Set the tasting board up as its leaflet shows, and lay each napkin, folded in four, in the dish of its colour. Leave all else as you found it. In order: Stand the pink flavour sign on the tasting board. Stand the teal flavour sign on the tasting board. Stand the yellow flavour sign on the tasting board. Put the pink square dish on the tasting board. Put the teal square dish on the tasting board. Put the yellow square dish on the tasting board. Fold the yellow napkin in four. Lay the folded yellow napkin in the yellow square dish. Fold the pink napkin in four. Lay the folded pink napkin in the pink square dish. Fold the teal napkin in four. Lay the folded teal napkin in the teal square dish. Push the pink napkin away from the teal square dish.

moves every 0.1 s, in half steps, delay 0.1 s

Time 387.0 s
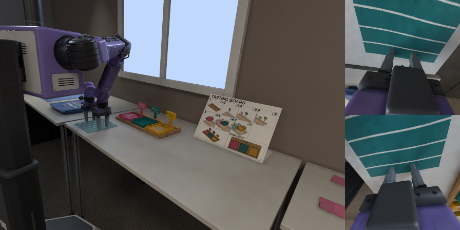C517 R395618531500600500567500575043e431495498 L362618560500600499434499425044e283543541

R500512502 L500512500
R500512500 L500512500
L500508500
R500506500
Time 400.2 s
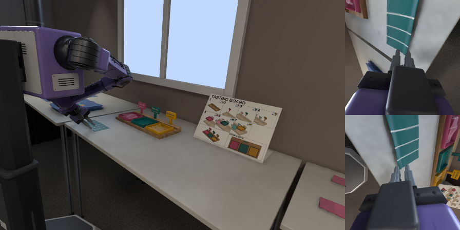C517 R383612518542578546552438558015e434529495 L351612547542578546448562441016e252532522

hold
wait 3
R498496502496496501504 L498496500498500502504
R499494504492492502503 L497490503
R498486509486486501500 L492484510495500505500
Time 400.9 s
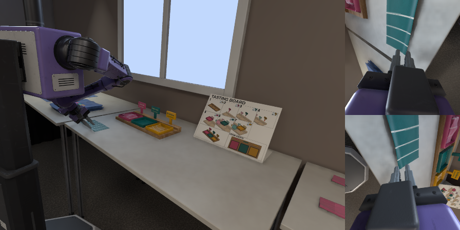C517 R382611518541579546552439559019e434529495 L351611547541579546448561441017e252532522

R496480511480480502500 L489482515493500506500
R494476511476474503500e532484495 L485478517491500508500
R492474512472472504504e535484493 L483476516490500508500
R495474513472472504500e533486493 L483472516490500508500
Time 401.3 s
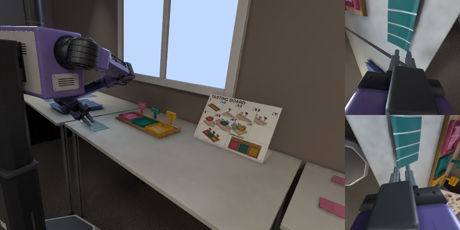C517 R382609519536583542548445568018e438526495 L349609549539581543446558439020e251528523

R495476515472470504507e527484494 L483470518490500508504
R495480515474468501500e525488495 L484470520490500510500
R496482517476466501500e521492493 L486470521490500510500
R496488519478466501500e517498494 L486472521490500510500
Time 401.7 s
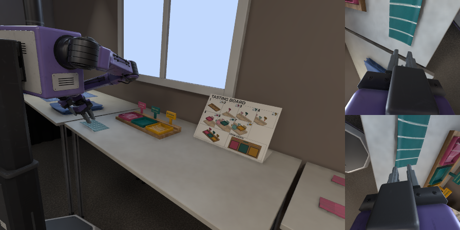C517 R381604522527591532533460585025e443523493 L346603552534586538443551436024e250523524

R496494521480466502504 L486472521490500508504
R496500521482464502500 L486472521490500508500
R497502523484462501500 L486472519490500508500
R497502523484462501500e507506494 L486472519490500508500
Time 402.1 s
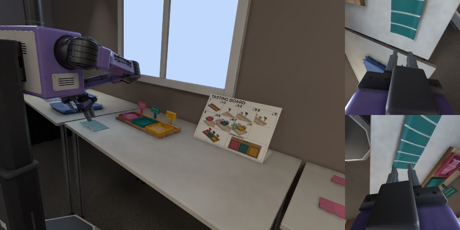C517 R380602525521594526517471594029e446523492 L344599555530590533440544433028e250520525

R494500522484462501504e505508495 L484472520490500508504
R494498522484462501500e503510495 L484474522490500508500
R494498520484462501500e500508498 L486474521491500508500
R494500520484462501500e498508500 L487478523491500508500
